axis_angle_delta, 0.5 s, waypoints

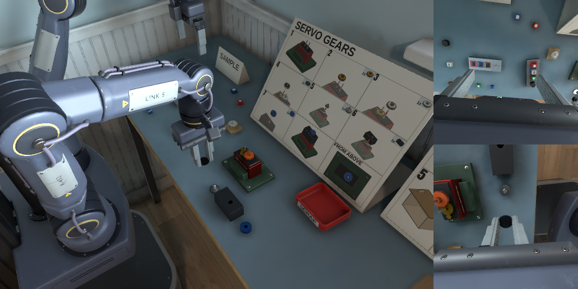R 364 -244 71, 0 0 -100, -100 1 0, 22. L 512 48 208, 0 0 -100, 0 -100 0, 110. Base. Camera 128 -775 662, 33 64 -69, 85 -53 -8

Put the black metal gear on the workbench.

right position: -0.2 0.1 -4.7; rotation: 0.97 0.10 -0.24 0.1; gripper: 1.8
left position: 0.0 0.0 0.0; rotation: 0.08 -1.00 -0.01 0.1
base: 0.0 0.0 0.0
